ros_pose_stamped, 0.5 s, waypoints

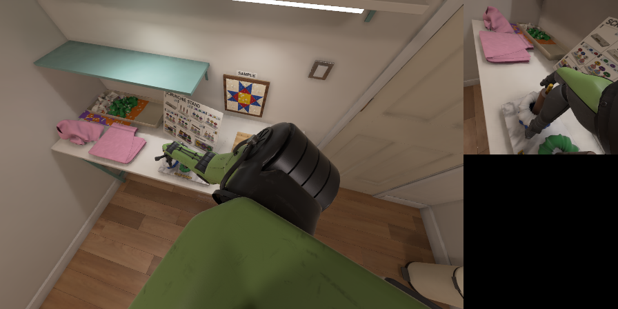R 634 -228 843, 15 25 -96, 85 -52 0, 96, tips 15 -12 123, 24 105 125, 6 106 126, -10 40 66. Base. Head -58 60. Camera 86 -57 1640, 26 -42 -87, -85 -53 0
pose: {position: {x: 0.6340, y: -0.2282, z: 0.8432}, orientation: {x: -0.862, y: -0.484, z: -0.130, w: 0.074}}
gripper: {position: 0.0960}
thumb: {thumb_x: 0.0150, thumb_y: -0.0121, thumb_z: 0.1230}
index: {index_x: 0.0241, index_y: 0.1046, index_z: 0.1247}
middle: {middle_x: 0.0059, middle_y: 0.1058, middle_z: 0.1256}
ring: {ring_x: -0.0100, ring_y: 0.0403, ring_z: 0.0657}
base: {forward: 0.0000, left: 0.0000, turn_left: 0.000}
head: {pan: -1.012, tilt: 1.049}

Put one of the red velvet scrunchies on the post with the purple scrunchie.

pose: {position: {x: 0.6269, y: -0.2311, z: 0.8779}, orientation: {x: -0.859, y: -0.468, z: -0.200, w: 0.054}}
thumb: {thumb_x: 0.0151, thumb_y: -0.0119, thumb_z: 0.1235}
index: {index_x: 0.0241, index_y: 0.1062, index_z: 0.1245}
middle: {middle_x: 0.0059, middle_y: 0.1060, middle_z: 0.1256}
ring: {ring_x: -0.0100, ring_y: 0.0405, ring_z: 0.0650}
